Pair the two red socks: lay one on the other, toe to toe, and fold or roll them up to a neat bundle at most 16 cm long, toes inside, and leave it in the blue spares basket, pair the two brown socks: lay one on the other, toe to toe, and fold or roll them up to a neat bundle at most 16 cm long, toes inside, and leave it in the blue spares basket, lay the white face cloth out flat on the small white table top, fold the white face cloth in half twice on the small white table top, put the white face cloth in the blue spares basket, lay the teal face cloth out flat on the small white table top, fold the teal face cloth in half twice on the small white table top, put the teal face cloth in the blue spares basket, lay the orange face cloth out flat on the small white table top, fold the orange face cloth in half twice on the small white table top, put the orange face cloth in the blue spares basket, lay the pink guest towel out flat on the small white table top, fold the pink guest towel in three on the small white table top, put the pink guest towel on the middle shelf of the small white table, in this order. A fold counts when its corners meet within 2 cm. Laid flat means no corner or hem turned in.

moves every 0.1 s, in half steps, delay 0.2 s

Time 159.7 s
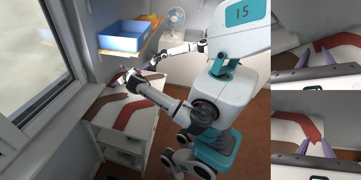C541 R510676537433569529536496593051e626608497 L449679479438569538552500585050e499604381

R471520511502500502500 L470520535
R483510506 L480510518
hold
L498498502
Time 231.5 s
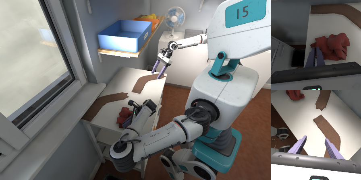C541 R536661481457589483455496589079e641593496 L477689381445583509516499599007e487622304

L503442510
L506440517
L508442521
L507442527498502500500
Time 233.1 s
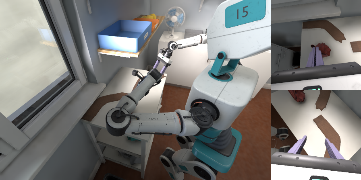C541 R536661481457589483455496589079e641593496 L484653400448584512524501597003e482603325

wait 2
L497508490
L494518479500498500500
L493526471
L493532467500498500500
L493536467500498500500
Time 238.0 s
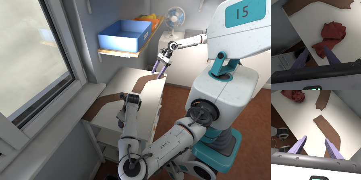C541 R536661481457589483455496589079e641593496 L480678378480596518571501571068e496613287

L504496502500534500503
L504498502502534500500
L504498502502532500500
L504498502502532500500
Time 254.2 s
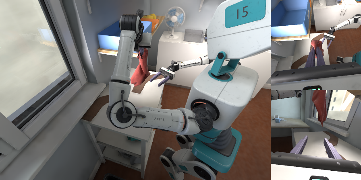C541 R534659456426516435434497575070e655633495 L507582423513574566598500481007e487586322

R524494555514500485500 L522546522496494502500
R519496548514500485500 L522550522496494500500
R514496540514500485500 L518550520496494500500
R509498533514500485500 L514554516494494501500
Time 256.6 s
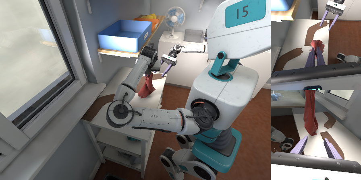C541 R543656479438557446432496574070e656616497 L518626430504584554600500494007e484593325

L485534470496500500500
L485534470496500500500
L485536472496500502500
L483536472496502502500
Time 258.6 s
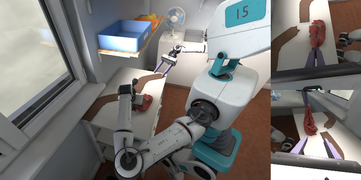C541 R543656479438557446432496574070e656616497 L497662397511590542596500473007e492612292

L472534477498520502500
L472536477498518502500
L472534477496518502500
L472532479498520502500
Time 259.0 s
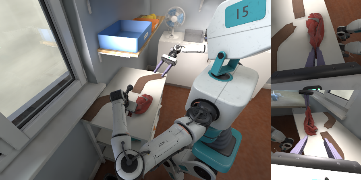C541 R543656479438557446432496574070e656616497 L490671391517591539591501458007e493614290

L474534481498520502500e493500507
L474534481498520502500e491498511
L474532483498522502500
L474532483498522502500
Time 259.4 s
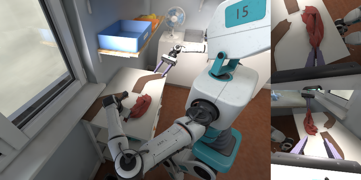C541 R543656479438557446432496574070e656616497 L485677387522591535584500446007e493614292

L472532483498522504500
L477528486498518502500
L485520490498514502500
L492510495
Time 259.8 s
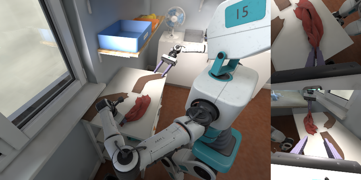C541 R543656479438557446432496574070e656616497 L479684383526592530574501433007e491615295

hold
hold
hold
hold
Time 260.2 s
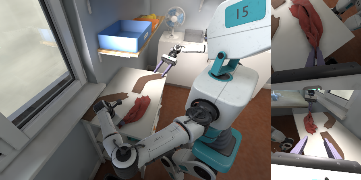C541 R543656479438557446432496574070e656616497 L477687381527592527570501429007e490616297

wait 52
L498502498
L498506496
L498508496
L498508498
L498506500
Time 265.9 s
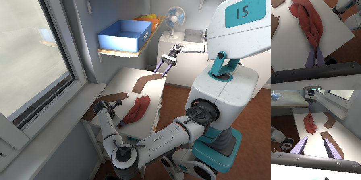C541 R543656479438557446432496574070e656616497 L476688381527592527570500429007e490616297

L498506500
L500506500502500500540
L500504500502500500540
L500504500500502500540
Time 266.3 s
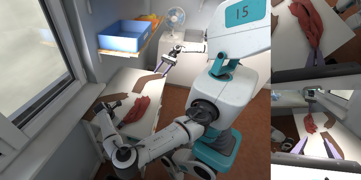C541 R543656479438557446432496574070e656616497 L476689381527592527570501429007e490617297

L500504500498502500540
L502502500500500500531
hold
L500500498
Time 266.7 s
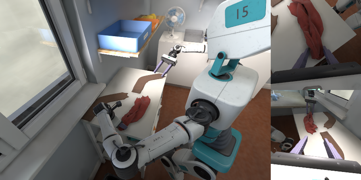C541 R543656479438557446432496574070e656616497 L476690381527592527570501428070e490617297

hold
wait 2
L498488500500500500506
L498474502500500500504
L500460502
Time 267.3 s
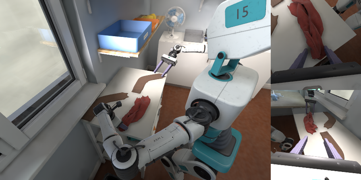C541 R543656479438557446432496574070e656616497 L476690381527592528570501429072e490617296

L502452502500500498503
L504450504502496496500
L505452509505494494497
L511454511507492493500
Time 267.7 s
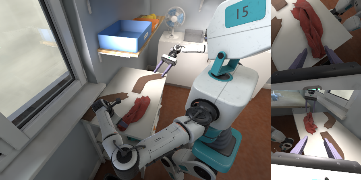C541 R543656479438557446432496574070e656616497 L476682381527592528570501429075e490615296

L512454515509490491500
L515462514509490491500
L511474511507492493500
L505488507504496496500
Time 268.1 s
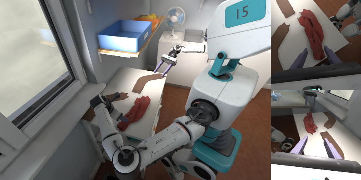C541 R543656479438557446432496574070e656616497 L478671383530589534575500433072e491614294

L502498502502498498503
hold
hold
L500500500
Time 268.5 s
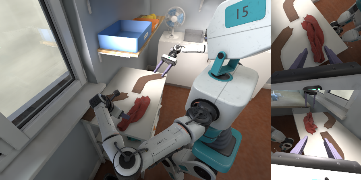C541 R543656479438557446432496574070e656616497 L480668385531587538577500436072e492614293

L500500500500500500495
hold
hold
R502500500 L500500502
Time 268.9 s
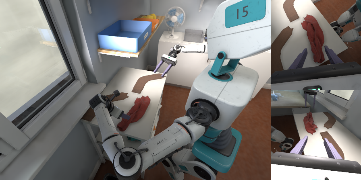C541 R543656479438557446432496574070e656616497 L480668385532587539577500436075e492614293

B500500502
R504500502500502500500 L500500504 B500500504
R504500502 L500500504500502500500 B500500507
R508500505500502500500 L501500508 B500500509
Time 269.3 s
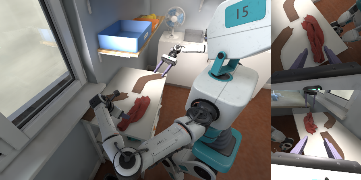C541 R543656479438557446432496573070e656616497 L480668385531587539577500437070e492614293

R509500507500502500500 L503500512500502500500 B500500510
R513500509500504500500 L502500516500504500500 B500500512
R517500510500504500500 L502500520500504500500 B500500514
R519500510500504500500 L502500522500504500500 B500500515
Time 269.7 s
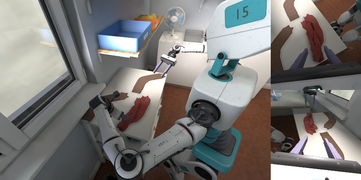C541 R542656479438557445432496573070e655616498 L480668383531587539578500438070e493614291

R521500512500506500500 L503500525500506500500 B500500517
R525500515500506500500 L503500528500508500500e485494525 B500500518
R526500517500506500500 L503500532500508500500e483494526 B500500520
R528502517500506500500 L502500534500506500500e483498530 B500500521
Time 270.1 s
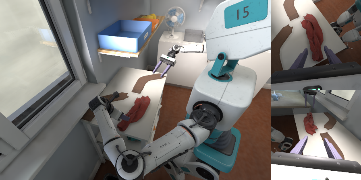C541 R541656478439557445431496572070e654616499 L479668382531587539578500438070e494614291

R530502517500508500500 L504500535500506500500e483500530 B500500522
R532500520500508500500 L504498539500508502500e482500536 B500500522
R534500522500508500500 L504500541500510502500e484500537 B500500523
R534500524500510498500 L505500543502510500500e482500540 B500500523
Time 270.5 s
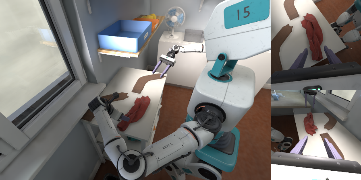C541 R540656477439557445431496572070e653616500 L479668381531587539579500439070e495613290

R534500522500510500500 L505500543502508500500e482498538 B500500523
R536500522500508500500 L505500543500508500500 B500500524
R538500522498508500500 L503500543500510500500 B500500524
R536500522498510500500 L503500543500510500500 B500500523
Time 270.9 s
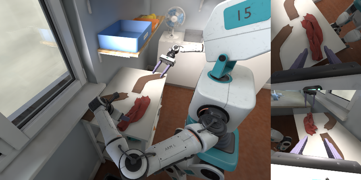C541 R540656477439557445431496572070e653615500 L479668381530587539579500439070e497613291

R536500522500510500500 L505500543500510500500 B500500522
R536500524500508500500 L505500543500508500500 B500500521
R534500522500508500500 L503500543500508500500 B500500521
R532500520500508500500 L504500541500508502500 B500500520
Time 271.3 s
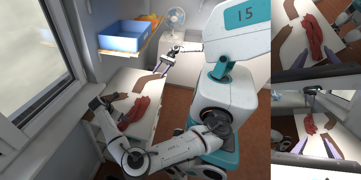C541 R540656478439557444431496572070e653614500 L479668382531587539579500438070e498613293

R532500520500508498500 L504500537500508502500 B500500518
R532500520500508498500 L504500537502508500500 B500500516
R528500517500508500500 L504500535502508500500 B500500515
R524500517500506500500e530502487 L503500530500506500500 B500500514
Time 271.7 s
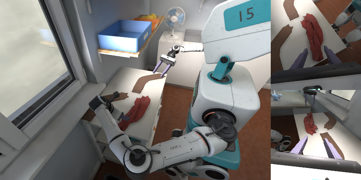C541 R541656478439557445431496573070e654613499 L479668382531587539578500438070e500613294

R523500514500506500500e527506489 L503500528500506500500e491494527 B500500512
R521500512 L503500526500506500500 B500500510
R519500512500504500500 L502498522500504500500 B500500508
R517502510500504500500 L502500518500504500500 B500500506
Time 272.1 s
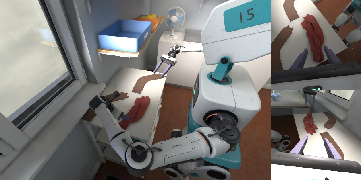C541 R542656479438557446432496573070e655613497 L480668384531587539577500437070e501613298

R513500507500504500500 L502500514 B500500504
R509500507 L503502512500502500500
R508500505500502500500 L501502510500502500500
R506500503 L499500506
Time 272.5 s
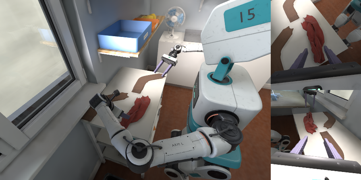C541 R544656480437557447433496574070e656613496 L480668385532587538577500436070e501613299

R504500502 L500498504
R502500500
hold
hold
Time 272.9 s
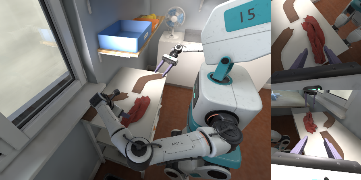C541 R545656480437557447434496575070e658613495 L480668387532587538576500436070e501613301

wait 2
R500502500e498492500 L500502500e500496500
Re498484502 Le500492500
Re496478502 Le502488502
Re496472504 Le500486500
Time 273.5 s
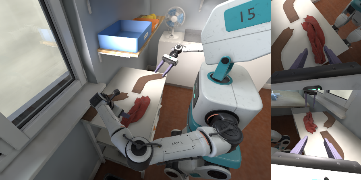C541 R545656480437557447433496575070e658612495 L480668387532587538576500436070e501613301

Re494468503 Le500482500
Re494468503 Le502480500
Re491464505 Le500480502
Re489462505 Le502480500
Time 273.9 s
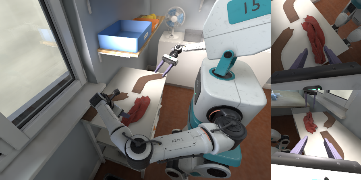C541 R545657480437557447433496575070e657606496 L480668387532587538576500436070e501609301

Re489464505 Le502480502
Re489462507 Le502476504
Re487460507 Le502476504
Re487464507 Le502480502
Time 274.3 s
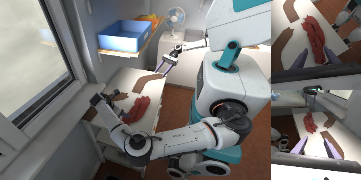C541 R545656480437557447433496575070e655598497 L480668387532587538576500435070e501605301

Re489472505 Le502484502
R500500500e492478503 L500498500e500486502
Re494482503 Le500488502
hold
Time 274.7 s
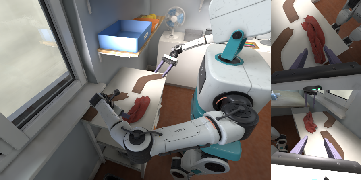C541 R545656480437557447433496575070e651589499 L480668387532587538576500435070e501600302

Re498494500 Le500496502
R500498500
hold
hold
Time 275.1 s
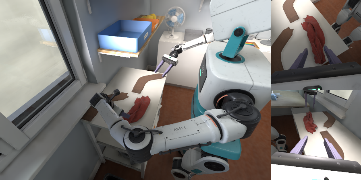C541 R545656480437557447434496575070e651588499 L480668387532587538576500435070e501599303

hold
R491504487502496498497
R483508472505490494493
R474512459509486489500
R469514450513484487490
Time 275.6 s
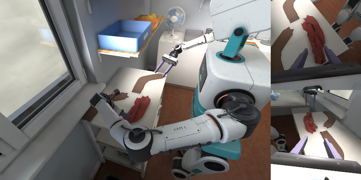C541 R544657479438557447433496574070e650588500 L480668387532587538576500436070e501599302

R467514450515484488500
R467516452517484488497
R467520452518482486500
R465522452520482486497
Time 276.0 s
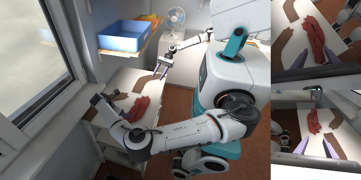C541 R536660468452569446423496564057e636590505 L480668387532587538576500436070e501599302

R463524454521482488500
R465524454521482488500
R468526456521480488500
R472526459523480488497e400488491
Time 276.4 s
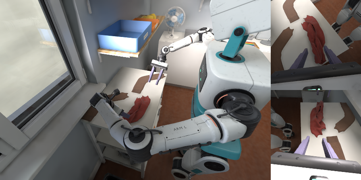C541 R529665458465579450415496553054e623591507 L480668387532587538576500436070e501599303

R474530459525480489507e403486486
R474530463527480489500
R476536465527480491500
R475536467525482493500
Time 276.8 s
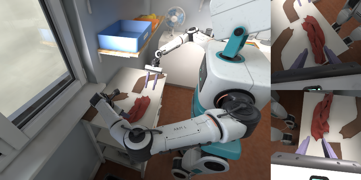C541 R522671448480590461408496539051e601589505 L480668387532587538576500436070e501599303

R483530474521484494500
R490518485514488498503
R495508493508494499500
R498502498502500500496
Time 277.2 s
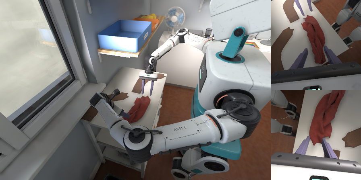C541 R517678441491597476403497525051e582589498 L480668387532587538576500436070e501599302

R500500500500500500500
hold
hold
hold
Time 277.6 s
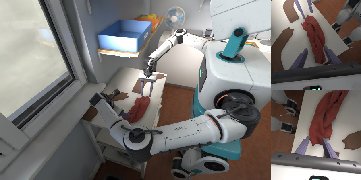C541 R516679440492597479403497522050e579589497 L480668387532587538576500436070e501599302

hold
R502512498500498500496
R506522497500494500492
R506526497500492500500
R504522498500494500500
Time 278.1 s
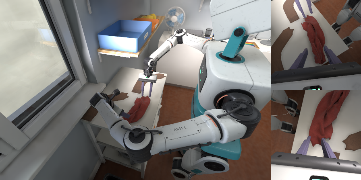C541 R517681440492597479402497521042e579589497 L480668387532587538576500436070e501599302

R504512498
hold
hold
hold
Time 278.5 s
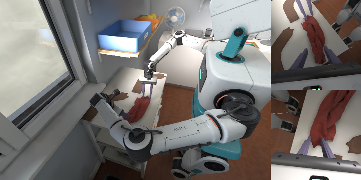C541 R518685439493597479402497517042e578592496 L480668387532587538576500436070e501599302

R500502500
R500504500
R500506500
R500506500
R500506500
